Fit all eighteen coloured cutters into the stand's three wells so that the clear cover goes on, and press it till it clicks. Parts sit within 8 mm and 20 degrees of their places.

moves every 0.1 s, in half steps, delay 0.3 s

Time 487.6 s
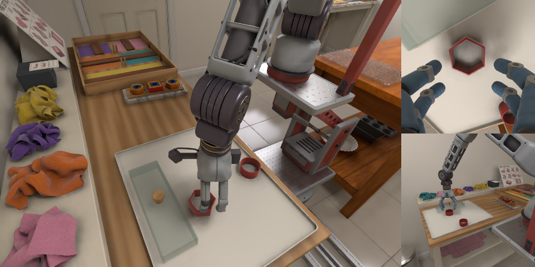C540 R512608329500600501493499600071t518457646i518543647m482543646r482457646e546475382

R504530502500494500500
R504542502500494500500
R503544499
R502536501
R500522500t500502500i500498500m500498500r500502500
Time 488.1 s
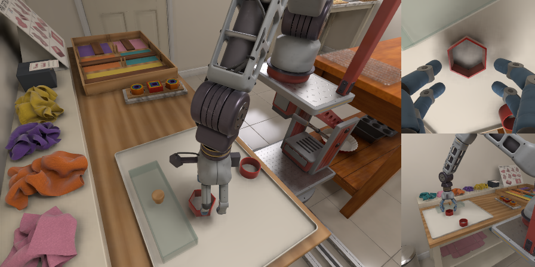C540 R513612329500600500490500600071t518457646i518543647m482543646r482457646e545477381

R500512500t500505500i500495500m500495500r500505500
Rt500509500i500491500m500491500r500509500
R500502500t500511500i500489500m500489500r500511500
R500504500t500511500i500488500m500488500r500512500
R500502500t500501500i500496500m500498500r500502500
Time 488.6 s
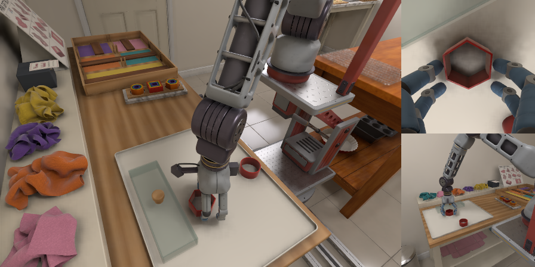C540 R513619329500600500489500599065t518460647i518540647m482540646r482460646e544482378

R500498500t500504499i500491498m500496499r500504499
R500484500t500508498i500485497m500493498r500507498
R499466502i500487497
R498442510t500513497i500484497m500491498r500509498
R495428524t500513498
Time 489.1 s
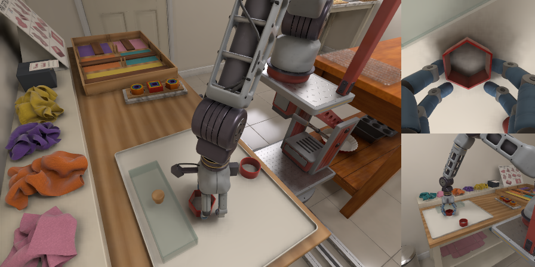C540 R513619329500600500489500599056t518464647i518536647m482530646r482470646e544482378

R487440556500496500500
R479468587500494500500
R474488612501494498500
R474494622501494498500
R471498628502494501500
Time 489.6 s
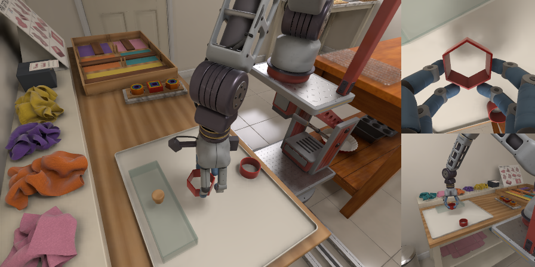C540 R511605338500600500487500599055t518465647i518536646m482520644r482480644e546471386

R469500629502492501500
R470500631502492501500
R471502632500494500500
R472500631500494500500
R471500628502494501500
